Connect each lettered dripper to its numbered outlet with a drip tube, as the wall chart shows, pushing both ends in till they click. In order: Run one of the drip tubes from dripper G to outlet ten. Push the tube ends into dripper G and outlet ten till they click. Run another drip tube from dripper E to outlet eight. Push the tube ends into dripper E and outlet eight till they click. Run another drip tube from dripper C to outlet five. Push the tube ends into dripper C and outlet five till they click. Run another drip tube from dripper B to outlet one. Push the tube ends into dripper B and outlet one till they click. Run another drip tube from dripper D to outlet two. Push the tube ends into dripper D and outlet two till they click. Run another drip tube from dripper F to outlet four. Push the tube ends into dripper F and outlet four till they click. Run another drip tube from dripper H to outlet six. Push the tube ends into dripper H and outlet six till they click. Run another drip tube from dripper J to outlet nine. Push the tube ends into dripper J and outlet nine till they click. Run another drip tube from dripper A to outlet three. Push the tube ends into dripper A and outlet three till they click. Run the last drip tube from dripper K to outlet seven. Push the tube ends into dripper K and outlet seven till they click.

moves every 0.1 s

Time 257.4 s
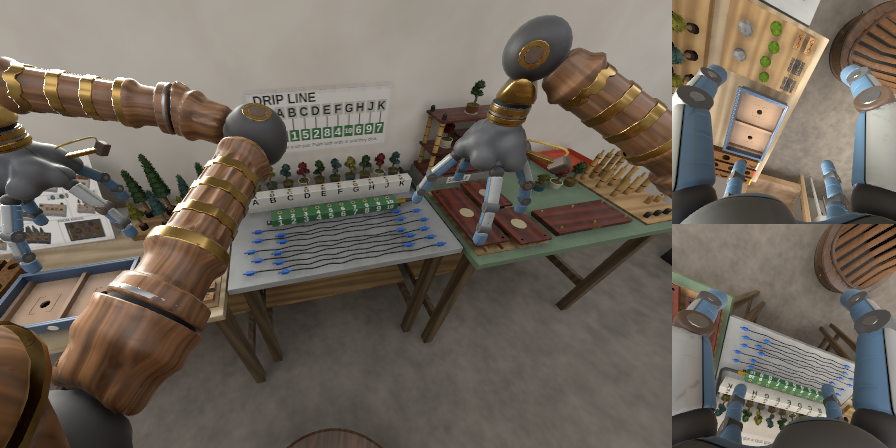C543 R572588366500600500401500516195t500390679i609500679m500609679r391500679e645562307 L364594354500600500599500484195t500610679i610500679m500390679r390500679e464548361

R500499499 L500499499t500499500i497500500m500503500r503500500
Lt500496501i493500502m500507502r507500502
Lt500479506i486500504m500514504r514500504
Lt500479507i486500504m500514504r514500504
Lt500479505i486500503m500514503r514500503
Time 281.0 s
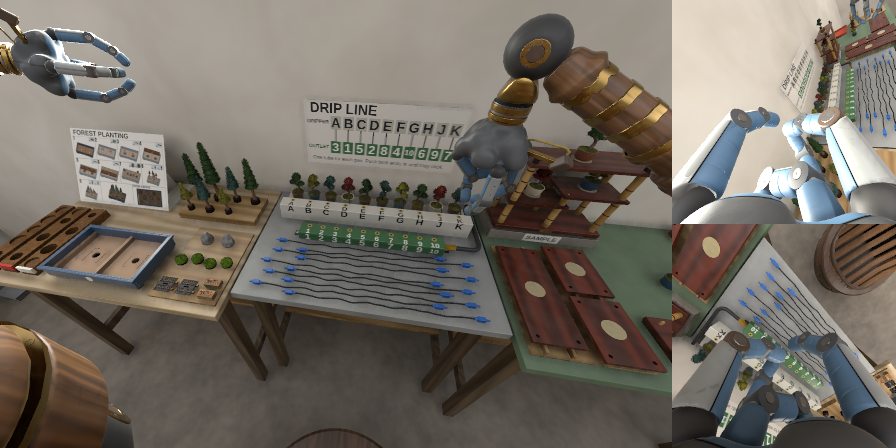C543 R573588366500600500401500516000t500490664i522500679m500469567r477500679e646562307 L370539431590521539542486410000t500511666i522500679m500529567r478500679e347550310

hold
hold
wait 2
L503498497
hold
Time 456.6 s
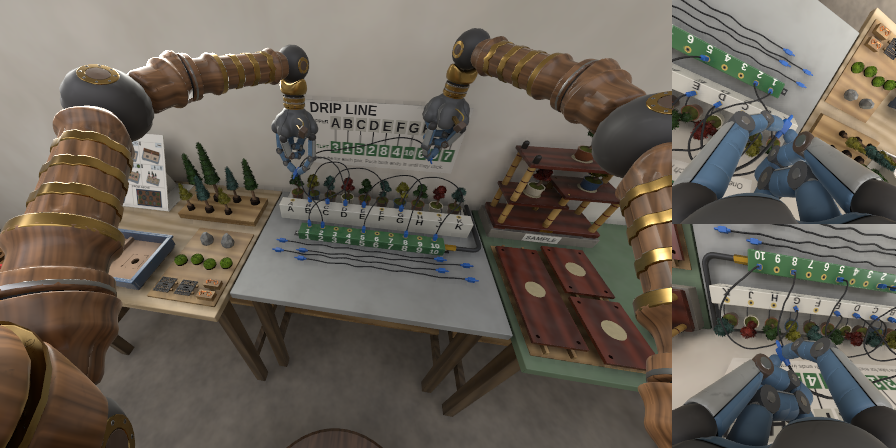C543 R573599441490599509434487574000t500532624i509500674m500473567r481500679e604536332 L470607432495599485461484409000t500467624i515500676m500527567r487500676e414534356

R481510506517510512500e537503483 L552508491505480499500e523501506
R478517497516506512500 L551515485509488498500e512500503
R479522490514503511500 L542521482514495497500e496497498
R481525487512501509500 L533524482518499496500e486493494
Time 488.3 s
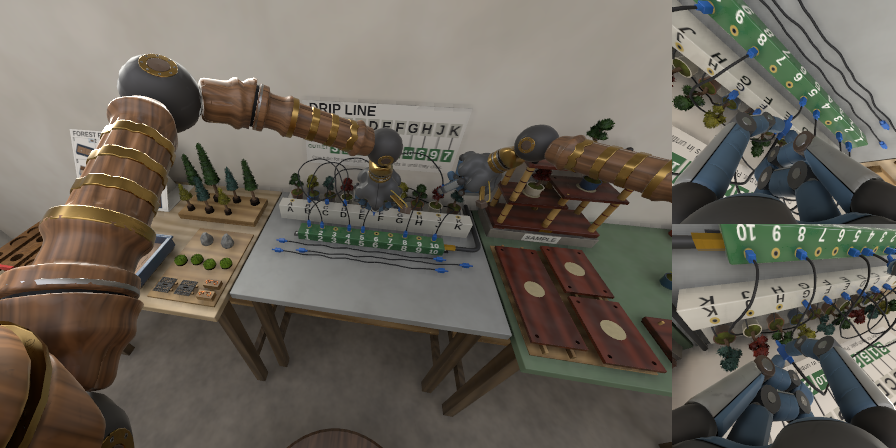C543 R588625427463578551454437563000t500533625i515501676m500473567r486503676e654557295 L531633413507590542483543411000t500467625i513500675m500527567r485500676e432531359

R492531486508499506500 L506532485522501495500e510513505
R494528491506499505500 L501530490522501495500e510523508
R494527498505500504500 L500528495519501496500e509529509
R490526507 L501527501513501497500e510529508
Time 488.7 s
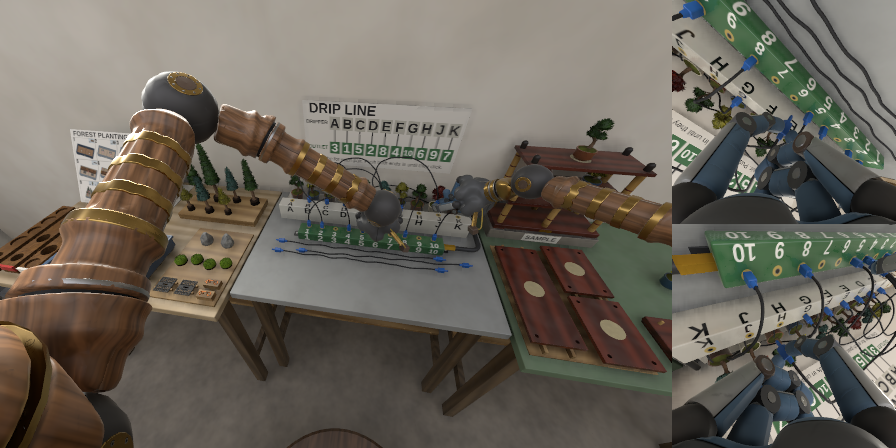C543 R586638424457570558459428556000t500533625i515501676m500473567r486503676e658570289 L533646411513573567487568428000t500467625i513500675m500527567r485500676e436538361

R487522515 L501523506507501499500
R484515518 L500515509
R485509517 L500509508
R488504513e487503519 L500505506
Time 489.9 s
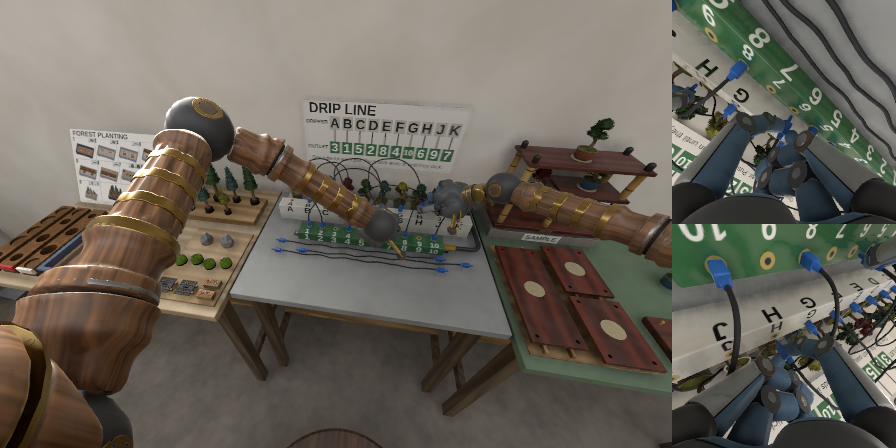C543 R578646434457569558460428556000t500533625i515501676m500473567r486503676e651575299 L535654416514569571487573432000t500467625i513500675m500527567r485500676e439546363

hold
hold
hold
hold
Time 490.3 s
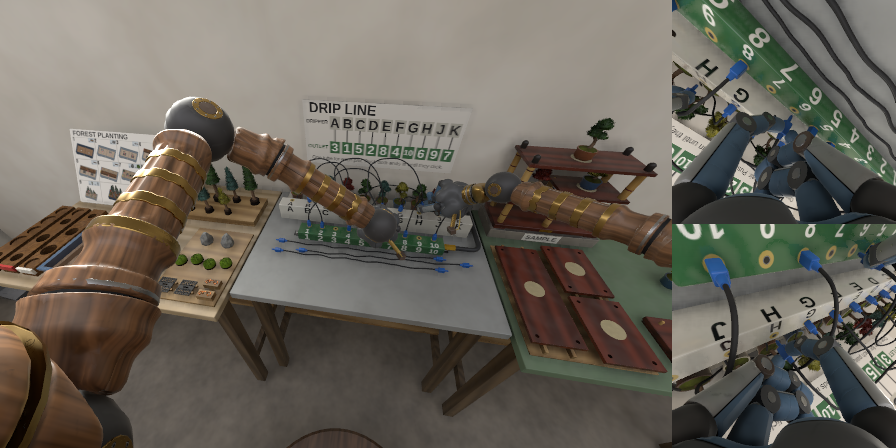C543 R578646434457569558460428556000t500533625i515501676m500473567r486503676e651575300 L535654416514569571487573432000t500467625i513500675m500527567r485500676e439546363

hold
hold
hold
R498503500499500501500 L500502499501500502500
R498506501498500503500 L502505498501500504500
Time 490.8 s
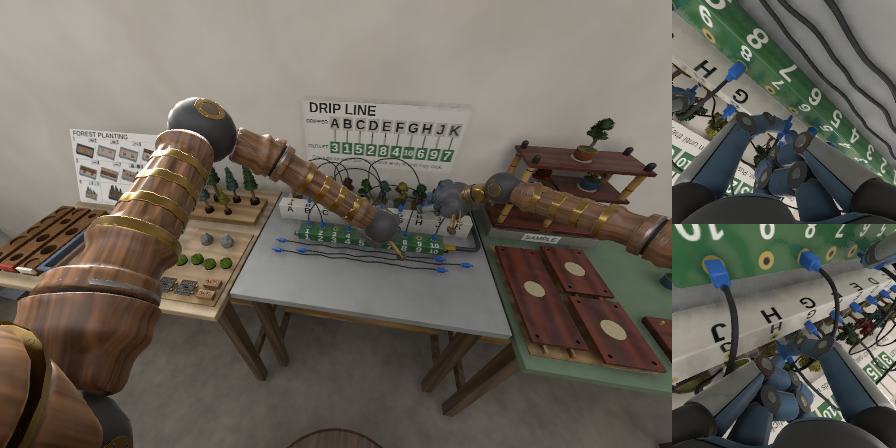C543 R578647435456569558461428557000t500533625i515501676m500473567r486503676e650576300 L535655416513569572485573433000t500467625i513500675m500527567r485500676e440547363

R498506501 L502505498
R499504500 L500504499
R498503499 L498504499
R498503498 L498504499
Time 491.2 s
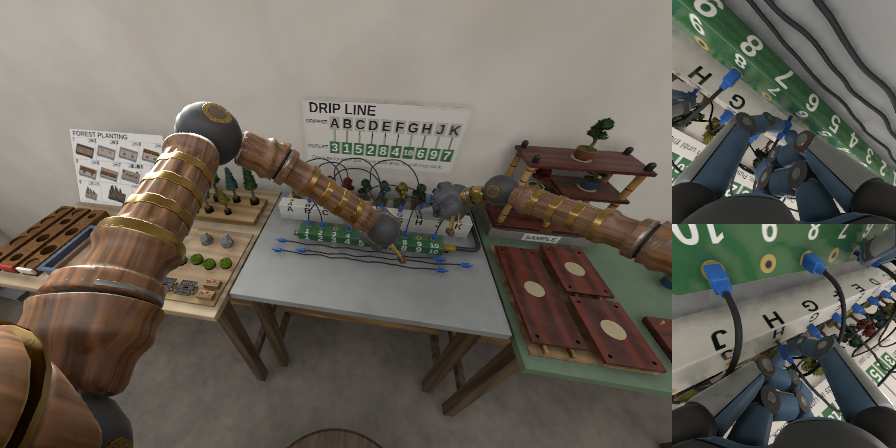C543 R577650435455569557462428557000t500533625i515502676m500473567r486503676e650579300 L535658415511569572484573433000t500467625i513500675m500527567r485500676e442548363

R499502499 L499502499
R499501499
hold
hold
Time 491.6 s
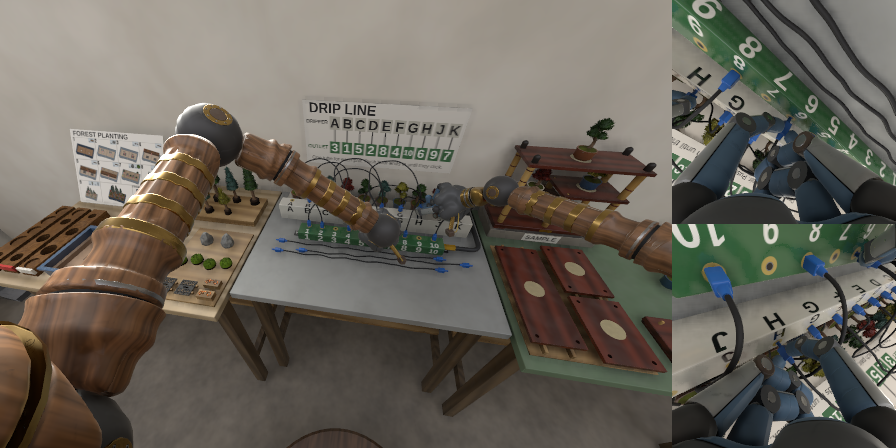C543 R577650435455569557462428557000t500533625i515502676m500473567r487504676e650580300 L535658415511569572484573433000t500467625i513500675m500527567r485499676e442549364

hold
hold
hold
R500501499500500501500 L499500499500500501500
R501501498499500502500 L499501499
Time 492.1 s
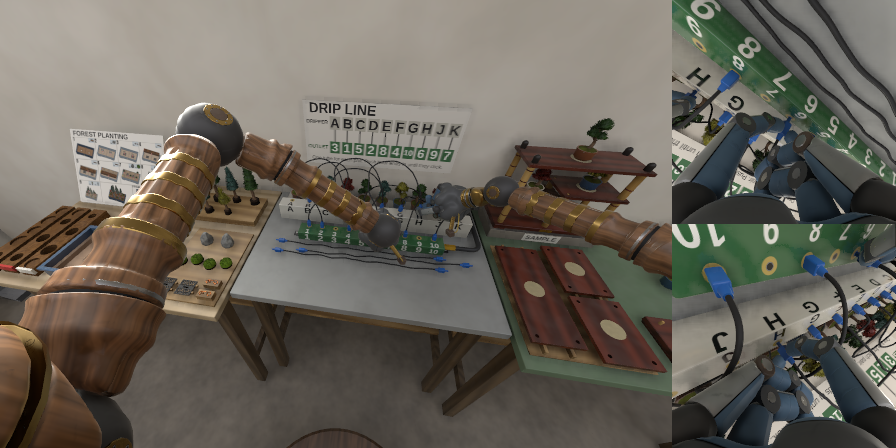C543 R578650435455568557462427557000t500533625i515502676m500473567r487504676e650580300 L536658415511569572483572433000t500467625i513500675m500527567r485499676e442549364

R500502498 L500502499e507501500
R499503499 L499503499e506502500
R498504499 L499504499
R498504499 L498504500
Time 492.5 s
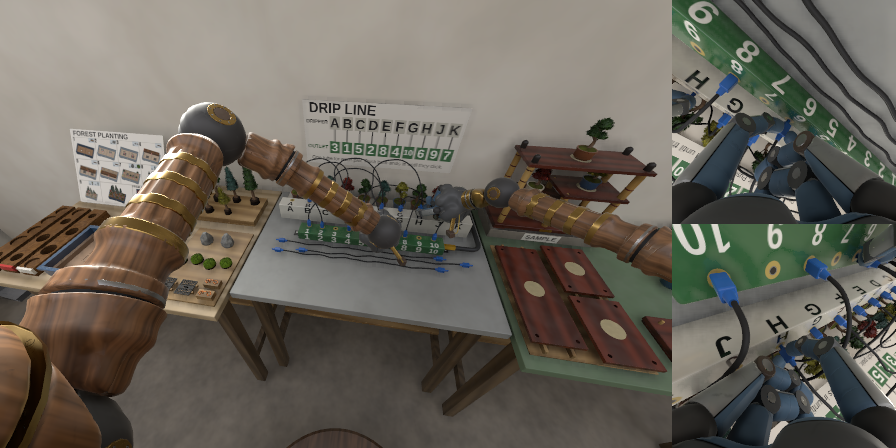C543 R578651435454569556463427558000t500533625i515502676m500473567r487504676e650582300 L536659415511569572483573433000t500467625i512499675m500527567r485498676e444549364

R498500500 L498501500
R499498499 L499500500
R499497499 L499499500
hold
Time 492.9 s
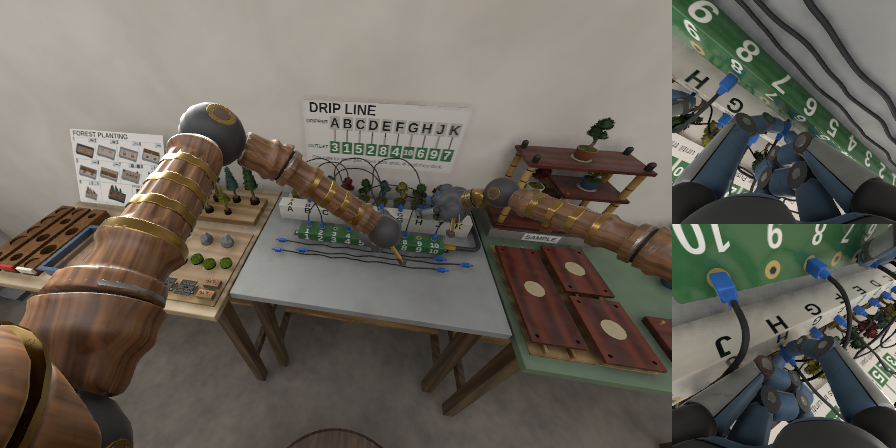C543 R578651434454569556463428558000t500533625i515501676m500473567r486503676e650582300 L536659415511569572483572433000t500467625i513499675m500527567r485499676e443549364

hold
hold
hold
hold
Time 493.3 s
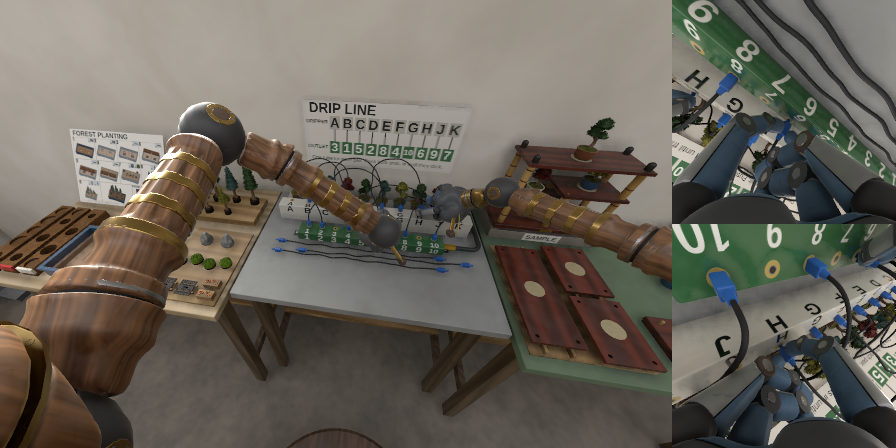C543 R578651434454569556463427558000t500533625i515501676m500473567r486503676e650582300 L536659415511569572483572433000t500467625i513499675m500527567r485499676e443549363

hold
hold
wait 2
Lt500499495i506500500r494500500
Lt500499496
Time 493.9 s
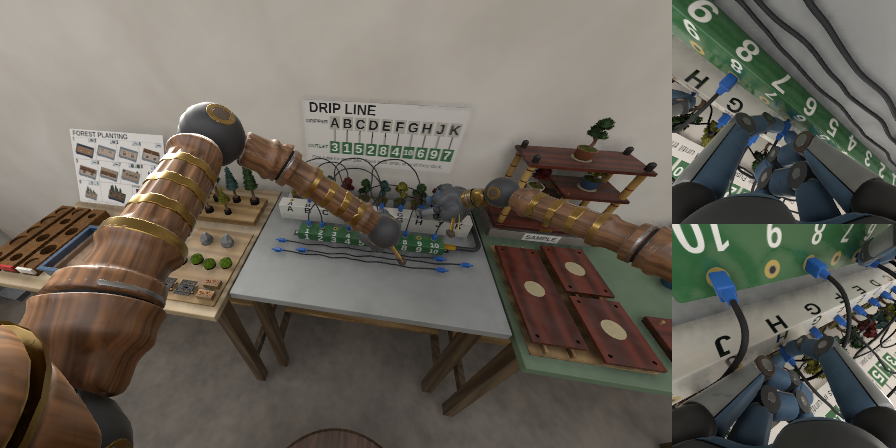C543 R578651434454569556463427558000t500533625i515501677m500473567r486503676e650582300 L535659415511569572483572433000t500467625i513499675m500527567r484499676e443549363

Lt500499497r494500500
L499499499i506500500r494500500
Li507500502r496501502
Lt500499495i504501503r499501502
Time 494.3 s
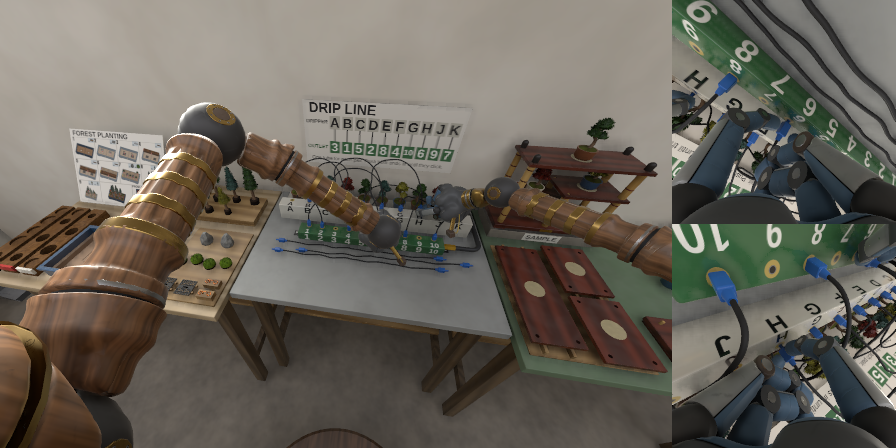C543 R578651434454569556463427558000t500533625i515501677m500473567r486503676e650582300 L535659415511569572483572433000t500467624i521499675m500527567r477499676e443549363

Li500501502r502501501
Li499500502r502500501
Lt500499495r501500501
Li500500501
Lr500500501
Lt500498496
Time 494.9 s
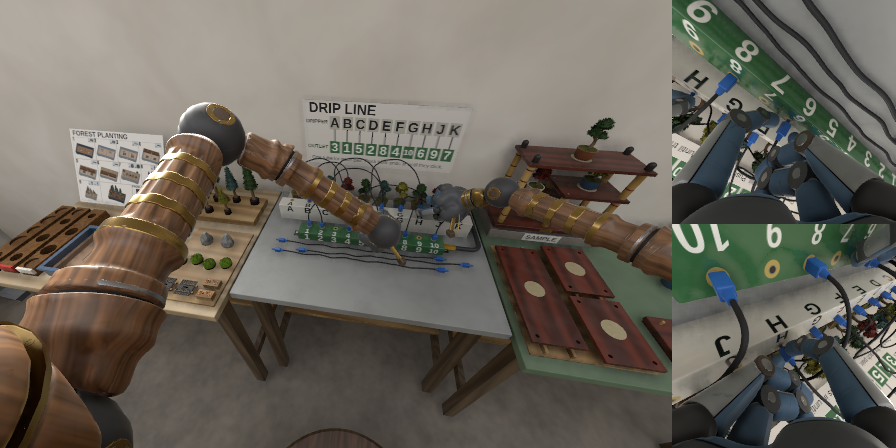C543 R578651434454569556463427558000t500533625i515501677m500473567r486503676e650582300 L535659415511569572483572433000t500468624i522500679m500527567r477500679e443549363

Rt500501496i506500500r494500500
Rt500501497 Lt500498497
Ri506500500r494500500 Lt500498497
Ri506500500r494499501 Lt500498497
